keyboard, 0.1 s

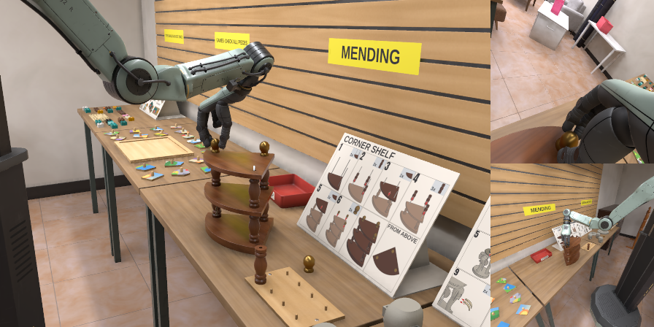R -84 325 1301, 0 100 0, -83 0 55, 23, tips 20 34 149, 31 76 150, 8 76 150, -13 52 68. Base. Camera 576, 0 29 96, 100 0 0

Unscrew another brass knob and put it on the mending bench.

> e3 thumb 0 -1 0 index 0 1 0 middle 0 2 0
